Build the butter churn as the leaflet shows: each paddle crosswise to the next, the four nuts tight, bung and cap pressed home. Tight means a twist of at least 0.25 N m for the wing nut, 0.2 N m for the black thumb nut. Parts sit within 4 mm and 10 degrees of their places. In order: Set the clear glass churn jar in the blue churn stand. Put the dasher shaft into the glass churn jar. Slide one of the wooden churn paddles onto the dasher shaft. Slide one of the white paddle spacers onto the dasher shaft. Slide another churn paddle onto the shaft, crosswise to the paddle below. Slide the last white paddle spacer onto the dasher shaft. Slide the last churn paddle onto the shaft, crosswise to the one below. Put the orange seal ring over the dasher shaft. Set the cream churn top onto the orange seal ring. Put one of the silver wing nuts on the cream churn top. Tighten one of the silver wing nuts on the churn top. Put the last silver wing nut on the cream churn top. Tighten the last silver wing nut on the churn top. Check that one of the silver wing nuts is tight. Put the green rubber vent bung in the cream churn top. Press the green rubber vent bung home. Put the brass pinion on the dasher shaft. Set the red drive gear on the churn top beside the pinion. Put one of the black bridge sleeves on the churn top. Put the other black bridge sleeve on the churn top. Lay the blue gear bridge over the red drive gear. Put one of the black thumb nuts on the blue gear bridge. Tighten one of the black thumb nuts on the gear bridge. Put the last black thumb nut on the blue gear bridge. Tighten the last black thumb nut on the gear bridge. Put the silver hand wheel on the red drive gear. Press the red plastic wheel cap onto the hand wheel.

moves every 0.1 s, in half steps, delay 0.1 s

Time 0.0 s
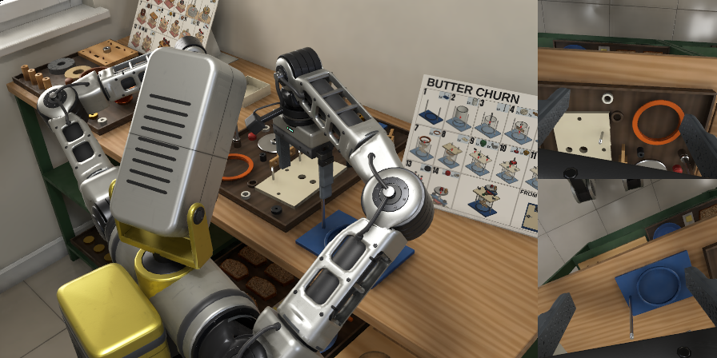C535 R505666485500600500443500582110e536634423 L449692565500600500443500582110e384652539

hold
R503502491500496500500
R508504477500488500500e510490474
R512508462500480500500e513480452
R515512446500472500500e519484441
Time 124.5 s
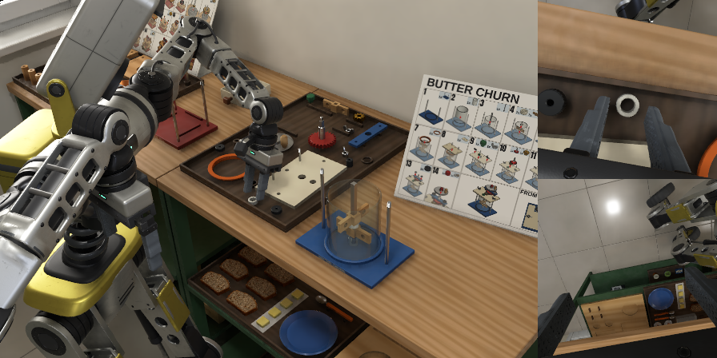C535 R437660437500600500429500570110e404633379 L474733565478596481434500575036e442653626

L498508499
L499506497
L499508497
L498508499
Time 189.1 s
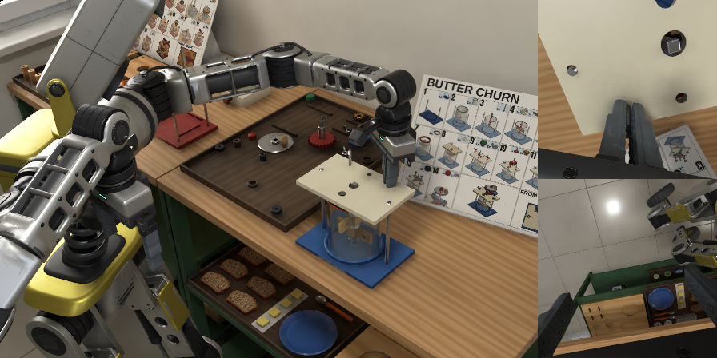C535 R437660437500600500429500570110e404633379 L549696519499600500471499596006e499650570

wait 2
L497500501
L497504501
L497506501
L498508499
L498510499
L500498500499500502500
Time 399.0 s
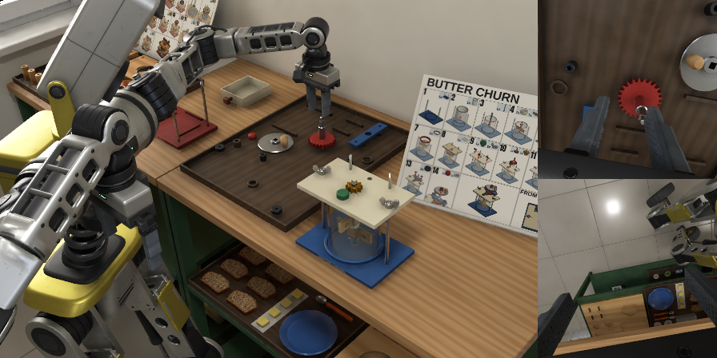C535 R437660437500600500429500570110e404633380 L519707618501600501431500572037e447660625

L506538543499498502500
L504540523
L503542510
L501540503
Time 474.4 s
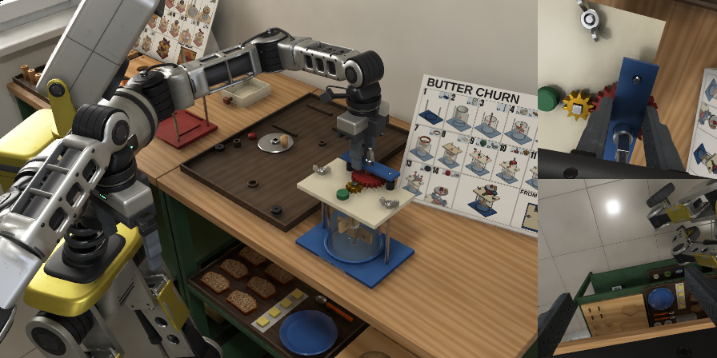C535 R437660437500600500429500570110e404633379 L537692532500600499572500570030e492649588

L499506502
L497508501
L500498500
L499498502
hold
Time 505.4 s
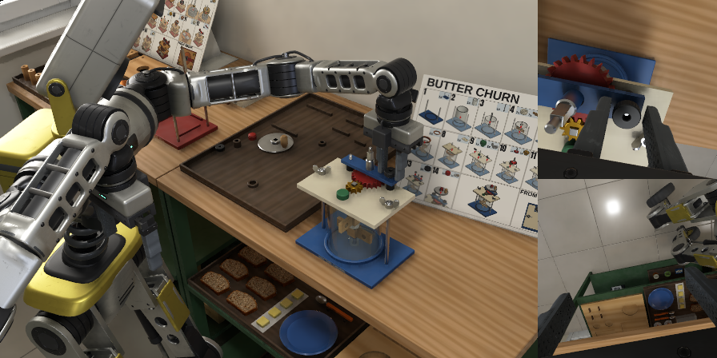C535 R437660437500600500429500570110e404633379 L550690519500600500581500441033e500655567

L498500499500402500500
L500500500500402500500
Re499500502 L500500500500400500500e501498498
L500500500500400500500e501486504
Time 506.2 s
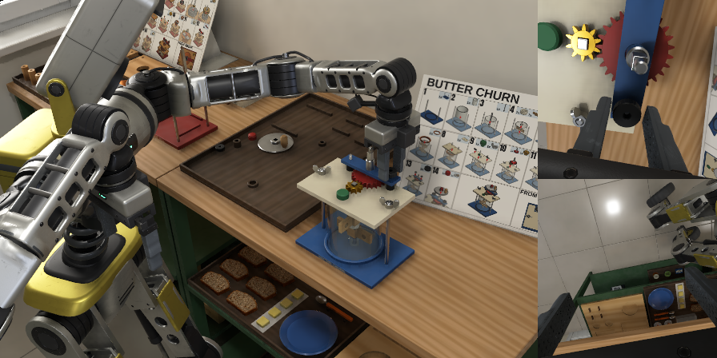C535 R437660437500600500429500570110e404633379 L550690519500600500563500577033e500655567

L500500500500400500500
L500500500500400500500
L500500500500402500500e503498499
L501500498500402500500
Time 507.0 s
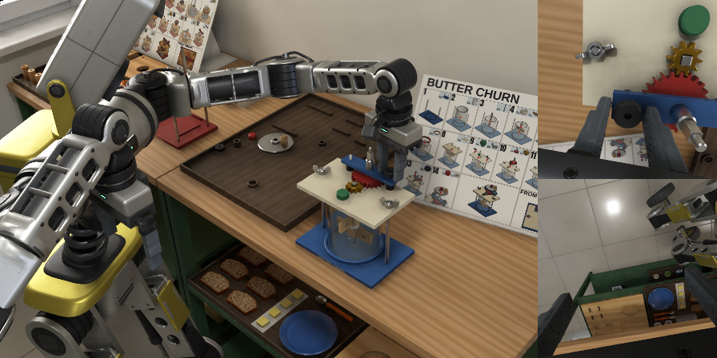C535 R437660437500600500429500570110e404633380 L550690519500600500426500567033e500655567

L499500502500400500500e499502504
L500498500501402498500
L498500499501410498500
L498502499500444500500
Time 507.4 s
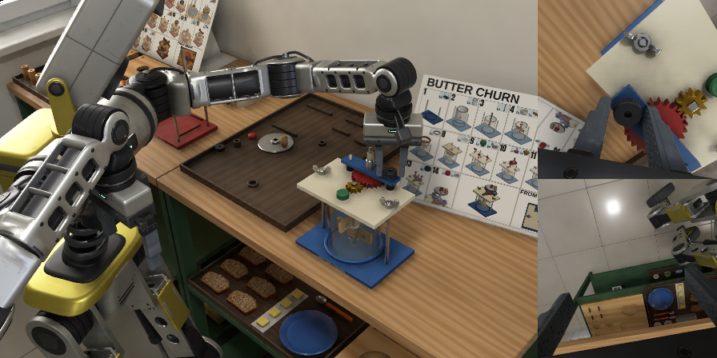C535 R437660437500600500429500570110e404632379 L549690519500600500400500500033e500656567

L500500500500480500500
hold
L500500500
L500500500500500500495
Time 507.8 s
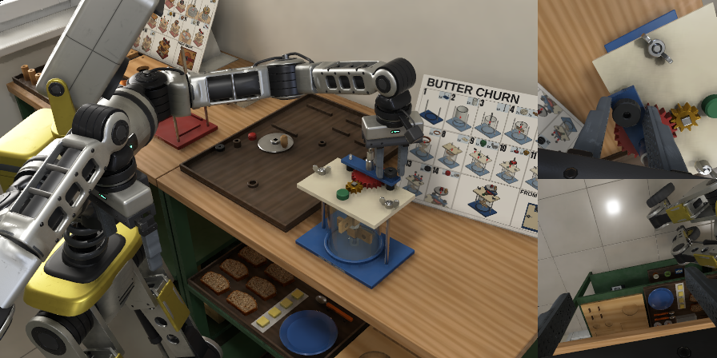C535 R437660437500600500429500570110e404633379 L549690519500600500400500491033e500656567

hold
L500500500500500500495
hold
L500500500500502500495
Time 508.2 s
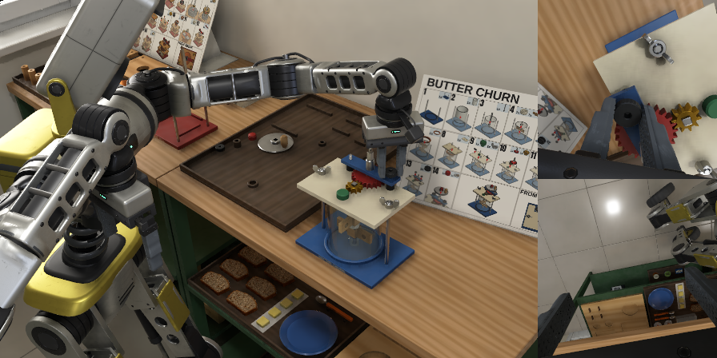C535 R437660437500600500429500570110e404632379 L549690519500600500400500491025e500656567

hold
L500500500500500500495
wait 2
L498500499500522500500
L500500500499560502500
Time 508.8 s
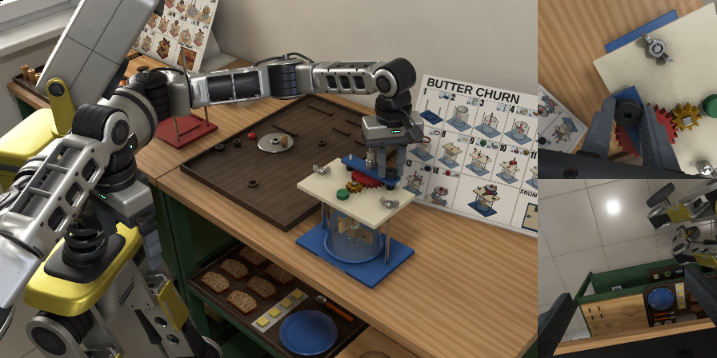C535 R437660437500600500429500570110e404632379 L549690519500600500400500493025e500656567

L498502499499584502500
L498502499500592500500
L498502499500594500500
L498504499500594500500
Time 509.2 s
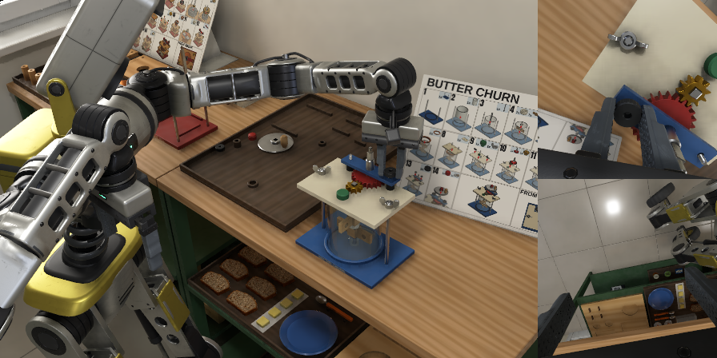C535 R437660437500600500429500570110e404632379 L550690519500600500416500554025e500656567

L498502499499594502500
L497502501499594502500
L497502501500594500500
L497502501500594500500
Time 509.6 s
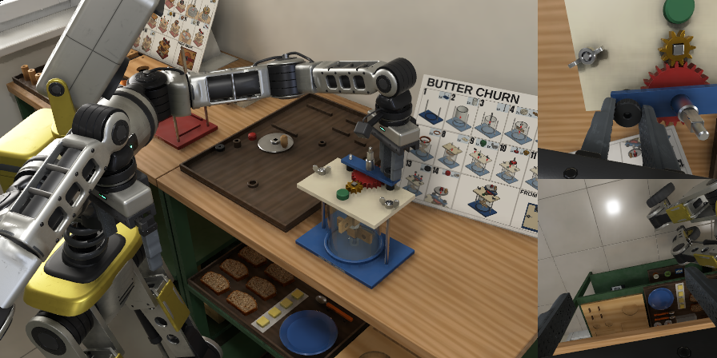C535 R437660437500600500429500570110e404633379 L550690519500600500472500596025e500656567

L497502501501594503500
L497502501501594503500
L497502501500594500500
L497502501500594500504
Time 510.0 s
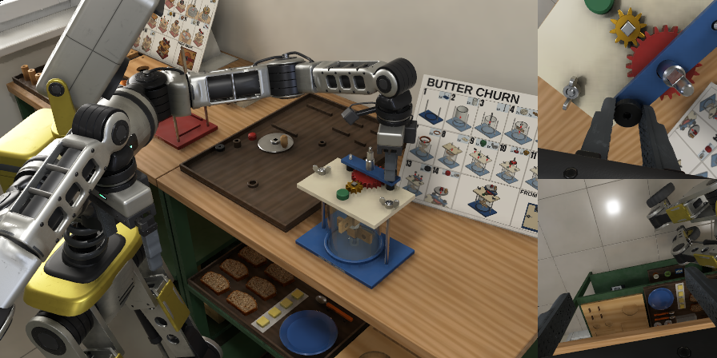C535 R437660437500600500429500570110e404633379 L550690519500600500543500590025e500655567

L497502501502594501500
L497502501502592501500
L497502501502592501500
L499502502502594501500
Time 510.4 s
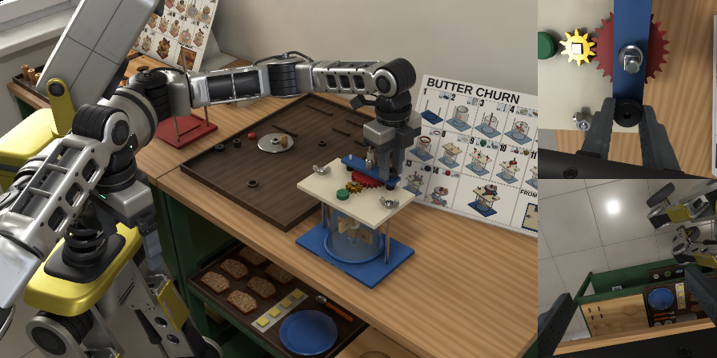C535 R437660437500600500429500570110e404632379 L550690519500600500592500540025e500655567

L499500502502594501500
L499502502500594500500
L499502502499594502500
L499502502500594500500
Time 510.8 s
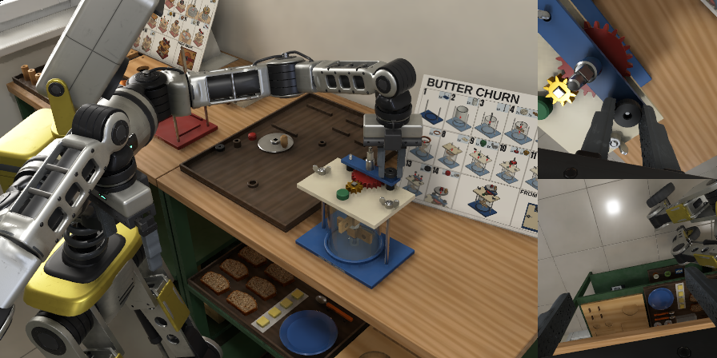C535 R437660437500600500429500570110e404632379 L549690519500600500595500469025e500655567

L499502502500594500500
L499500502502594501500
L499500502502592501500
L499502502500592500500
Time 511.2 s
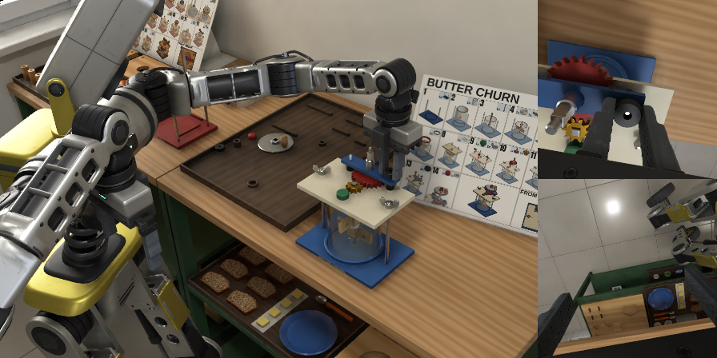C535 R437660437500600500429500570110e404633379 L549690519500600500551500414025e500655567

L499502502500594500500
L499502502500594500500
L499502502500572500500
L500502500500534500500
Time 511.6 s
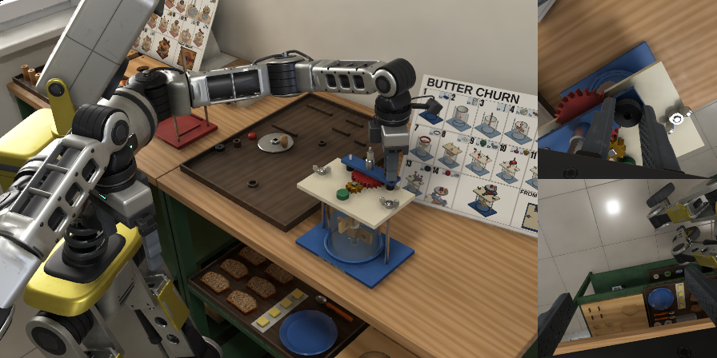C535 R437660437500600500429500570110e404632379 L549690519500600500484500401025e500655568

hold
hold
L500500500500500500514
L500500500500500500508
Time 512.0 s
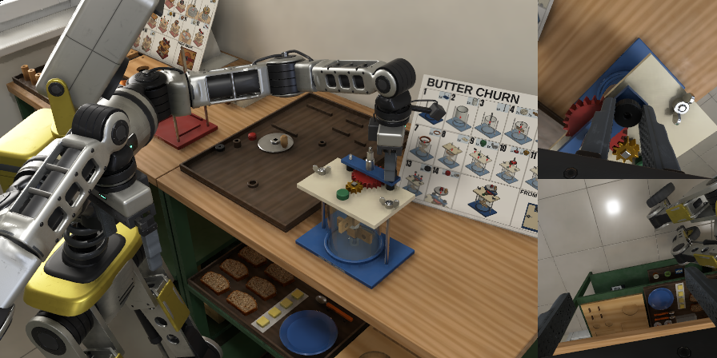C535 R437660437500600500429500570110e404632379 L549690519500600500476500403025e500655568

hold
hold
L500500500500498500500
L500500500500488500500
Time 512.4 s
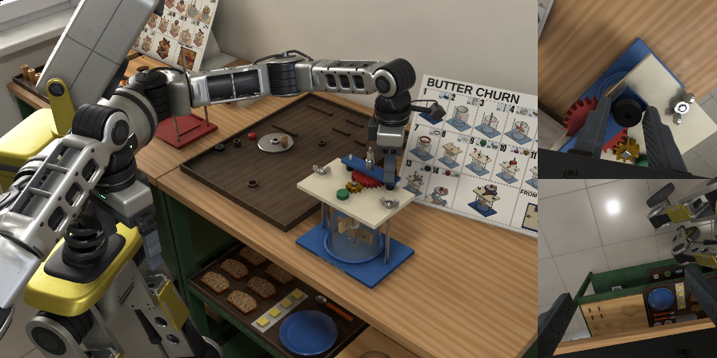C535 R437660437500600500429500570110e404632379 L549690519500600500476500403033e500655568

L500500500500474500500
L500500500500444500500
L500500500500416500500
L501500498500404500500
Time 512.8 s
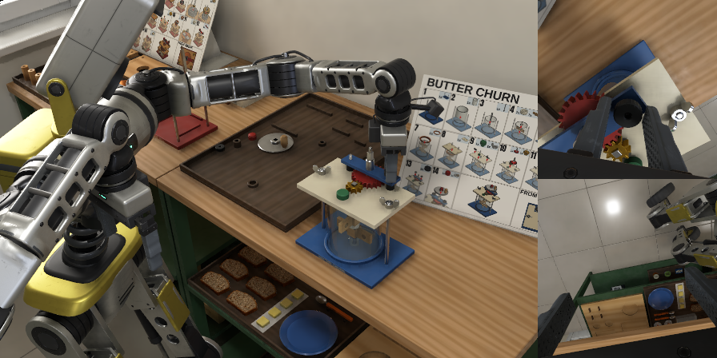C535 R437660437500600500429500570110e404632379 L549690519500600500508500400033e500656567

L501500498500402500500
L498500499500400500500e500500500
L498500499500400500500e501488504
L500500500500402500500
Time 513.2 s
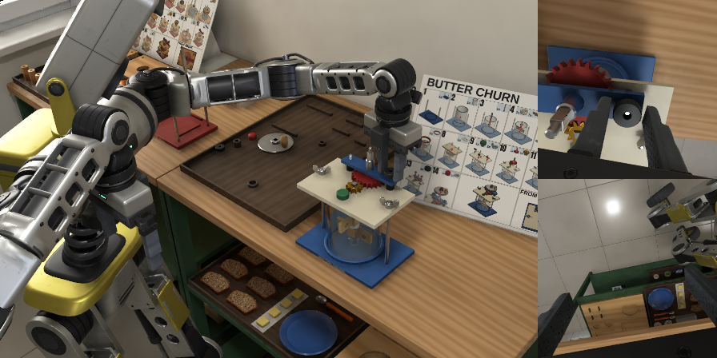C535 R437660437500600500429500570110e404632379 L549690519500600500575500434033e500655567

L502500501500402500500e503496499
L501498498500402500500
L500498500500400500500
L500502500500400500500
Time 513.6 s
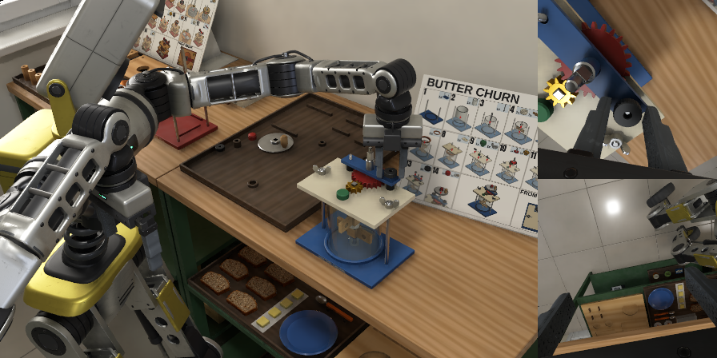C535 R437660437500600500429500570110e404633380 L549690519500600500600500503033e500655567

L500502500500402500500
L499500502500402500500e499500502
L499500502500402500500
L499500502500402500500e501490504
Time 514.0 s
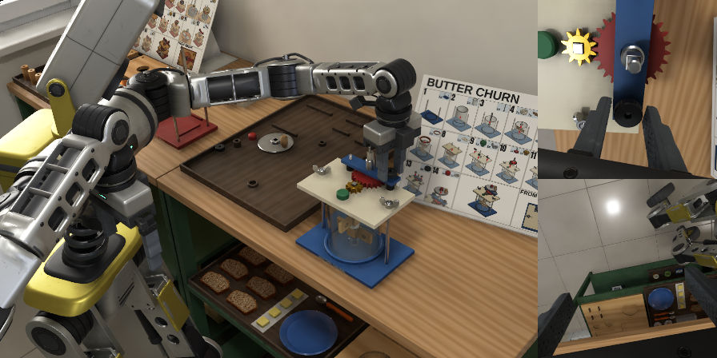C535 R437660437500600500429500570110e404632379 L549690519500600500570500571033e500656567

L500502500500400500500
L500498500500400500500
L498498499500402500500e499498502
L498500499500402500500
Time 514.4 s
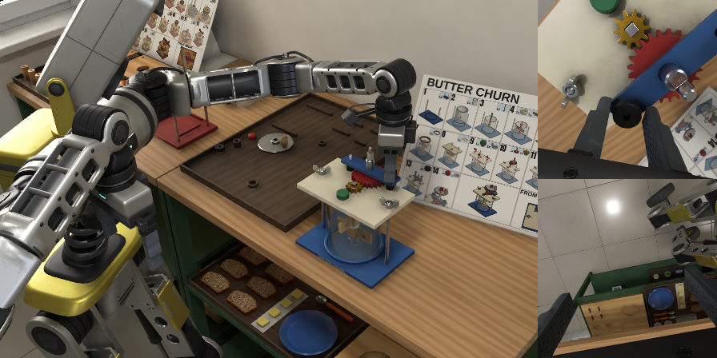C535 R437660437500600500429500570110e404632379 L549690519500600500502500600033e500655567

L500500500500402500500
L502502501500402500500
L502502501500400500500
L500500500500400500500e499498502
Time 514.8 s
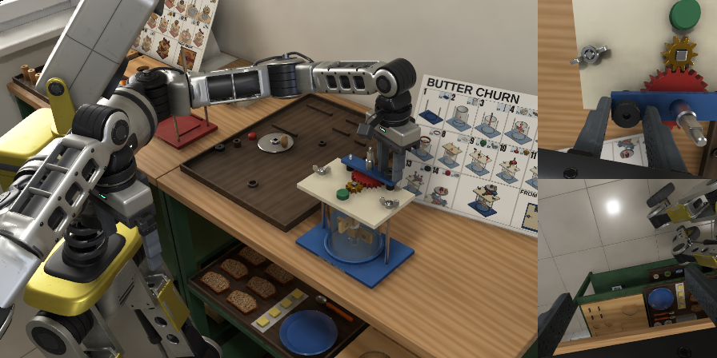C535 R437660437500600500429500570110e404632379 L549690519500600500433499574033e500656567

L499500502500402500500e499486508
L499498502501402498500
L499500502500408500500
L500500500500444500500
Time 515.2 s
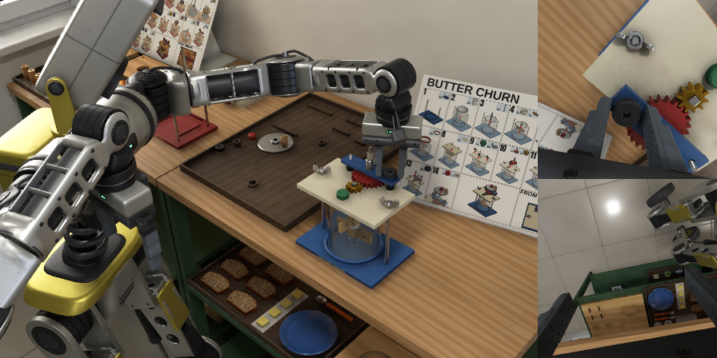C535 R437660437500600500429500570110e404632379 L549690519500600500400500508033e500655568

L500500500500480500500
hold
hold
L500500500500502500495
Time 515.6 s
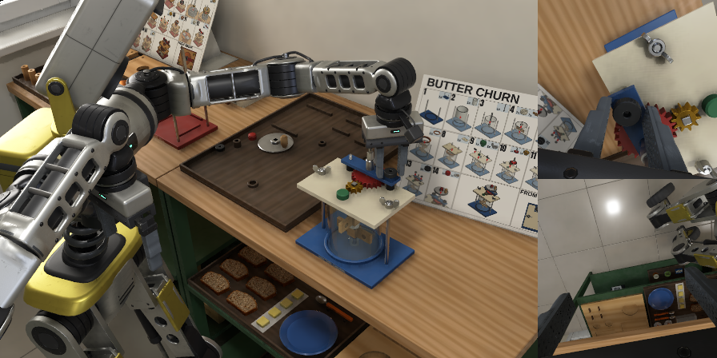C535 R437660437500600500429500570110e404632379 L549690519500600500400500491033e500655568

hold
L500500500500500500495
hold
L498500499500500500495
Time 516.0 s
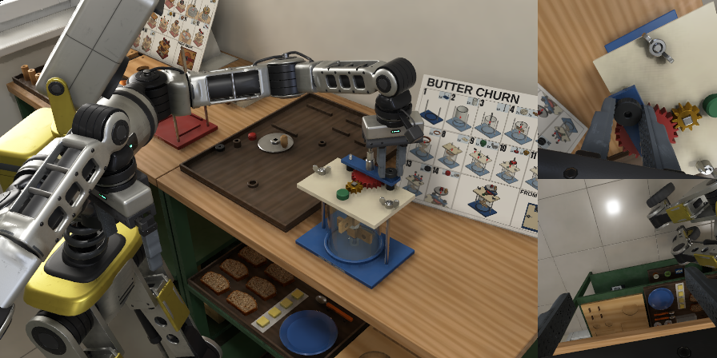C535 R437660437500600500429500570110e404632379 L549690519500600500400500491025e500655568

hold
L497500501500500500495
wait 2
L498500499500506500500
L498502499500540500500
L498502499500576500500
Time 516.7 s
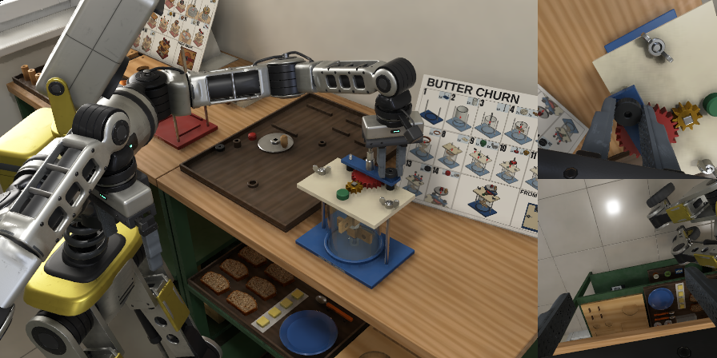C535 R437660437500600500429500570110e404632379 L549690519500600500400500504025e500655568

L497502501502592501500
L497502501502596501500
L497502501499596502500
L497502501499596502500
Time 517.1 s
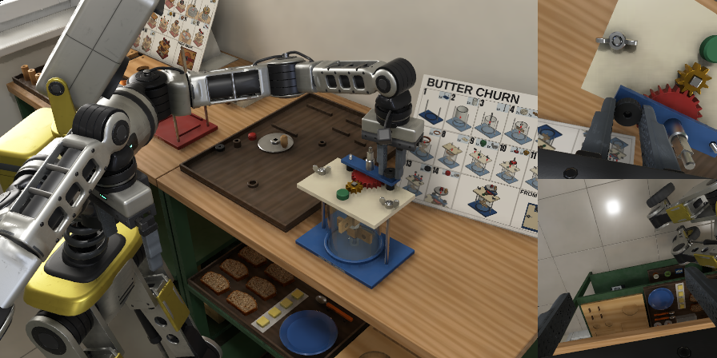C535 R437660437500600500429500570110e404632379 L550690519500600500427500568025e500655568

L497502501502594501500
L497502501502594501500
L496502501501596503500
L495502502501596503504
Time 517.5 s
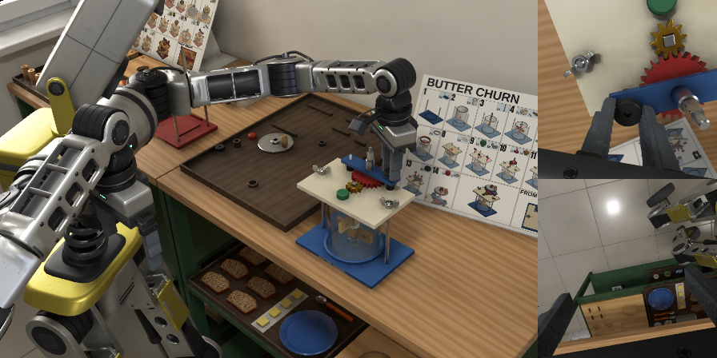C535 R437660437500600500429500570110e404632379 L550690519500600500489500599025e500655568

L495502502501596503500
L497502503502596501500
L497502503502594501500
L497502503502594501500
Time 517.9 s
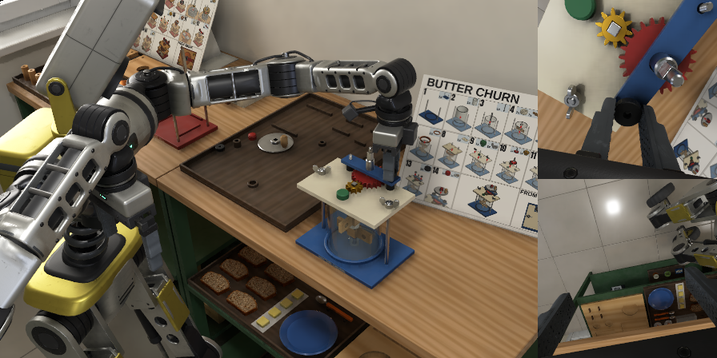C535 R437660437500600500429500570110e404632379 L550690519500600500558500582025e500655568

L496502505502596501500
L496502505502596501500
L496502505502594501500
L498502506502594501500
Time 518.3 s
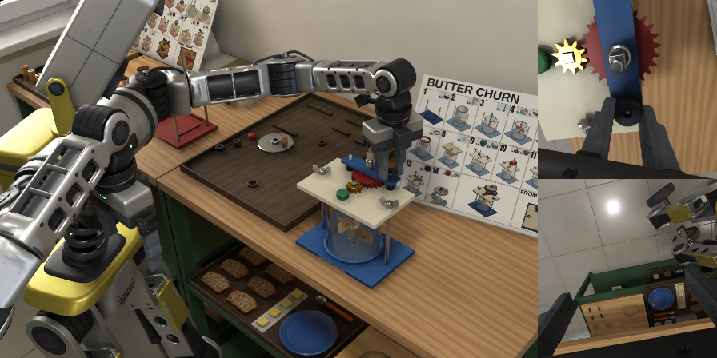C535 R437660437500600500429500570110e404632379 L550690519500600499597500523025e500655568

L498502506502594501500
L498502506502594501500
L498502506502596501500
L498502506502596501500
